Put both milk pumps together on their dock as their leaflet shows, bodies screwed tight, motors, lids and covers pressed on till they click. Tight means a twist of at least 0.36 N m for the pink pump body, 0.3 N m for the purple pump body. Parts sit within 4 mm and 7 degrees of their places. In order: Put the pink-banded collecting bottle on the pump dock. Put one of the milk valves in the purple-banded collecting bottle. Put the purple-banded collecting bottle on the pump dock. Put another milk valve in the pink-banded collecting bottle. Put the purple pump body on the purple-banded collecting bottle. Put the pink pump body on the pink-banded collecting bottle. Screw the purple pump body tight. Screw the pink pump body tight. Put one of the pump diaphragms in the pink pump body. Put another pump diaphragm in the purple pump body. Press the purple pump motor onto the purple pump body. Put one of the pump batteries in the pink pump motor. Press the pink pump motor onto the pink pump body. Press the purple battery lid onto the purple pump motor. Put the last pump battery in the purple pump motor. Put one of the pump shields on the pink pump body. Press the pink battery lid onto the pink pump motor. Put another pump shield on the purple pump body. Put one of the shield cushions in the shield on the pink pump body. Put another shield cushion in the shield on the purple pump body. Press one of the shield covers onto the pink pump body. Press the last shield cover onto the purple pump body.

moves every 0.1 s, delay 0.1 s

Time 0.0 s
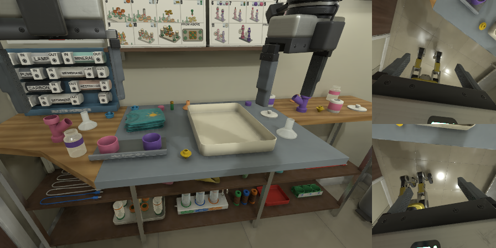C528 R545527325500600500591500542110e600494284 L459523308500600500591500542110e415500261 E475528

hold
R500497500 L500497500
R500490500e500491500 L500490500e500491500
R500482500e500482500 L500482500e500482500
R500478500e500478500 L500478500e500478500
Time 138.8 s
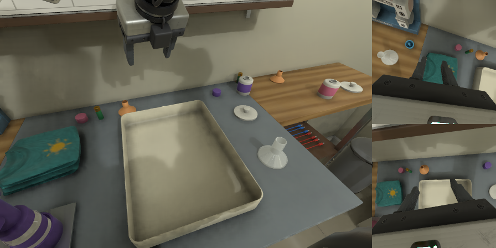C543 R477540349473583549588500548076e564494314 L390550316479582553593499537036e373533227 E479543

hold
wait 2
E507500
E529500
E561500
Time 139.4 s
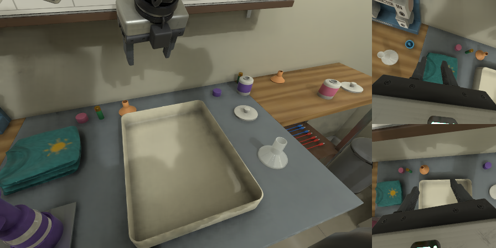C543 R479540349474583550589500546076e565494313 L392551318480582554593499536036e373533229 E480543

E591500
E608500
E605500
E583500
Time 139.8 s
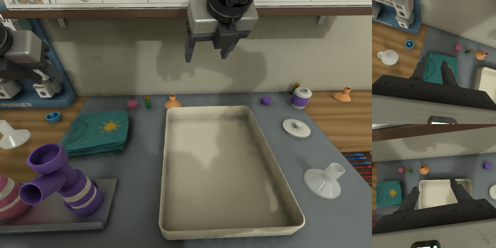C543 R526540348494583556600500510076e592494282 L433551352502582557600499498036e383533276 E502543

hold
hold
hold
hold
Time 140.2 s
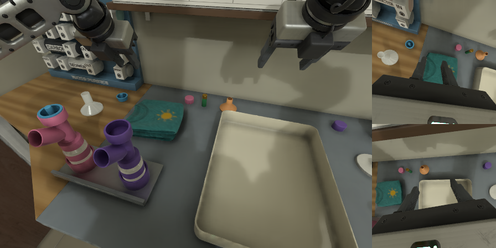C543 R551540339507583556599500488076e601494260 L462551363514582555597499476036e396533300 E515543

hold
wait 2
R512505498500503500500 L491505506499500500500
R525511496500506500500 L480511512498500501500
R538517494500509499500 L472519516496499501500
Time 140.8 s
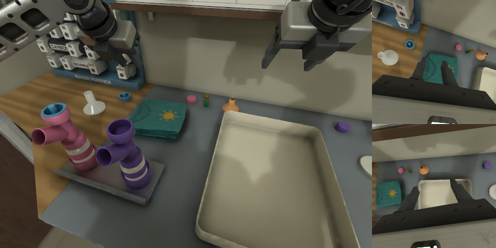C543 R556541338509583556599500484076e604495257 L460552365514583554597499476036e395534299 E515543

R546520491500511499500 L468526518494499501500
R550520490501512499500 L468532522494499502500
R552520490501514499500e519512479 L473535526494499502500
R553520491501514498500e516511480 L479535530495499502500
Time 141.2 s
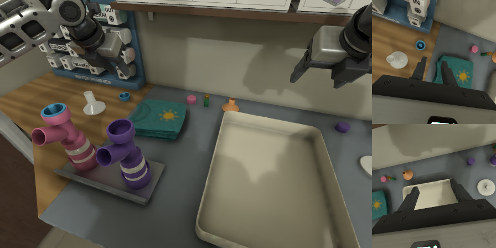C543 R576550334519582554595499468076e613501249 L446564374512587547597499477036e393537298 E515543

R553518492502514498500e515513481 L483533532496499501500
R553518493502513498500e514514482 L488527528497499501500
R553518495502513498500 L492519521498499501500
R554518497502512498500 L496509511
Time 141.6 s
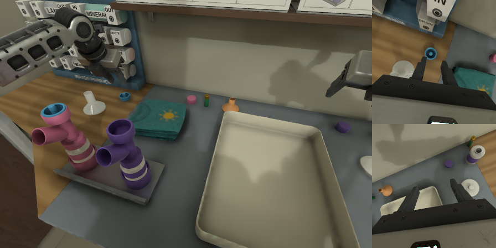C543 R600558331532580551586498449076e620507241 L439578387510590541598499479036e399540303 E515543

R554518498502512499500 L499503504
R553517499503511499500
R552518501503510498500
R552518503503509498500e503509497
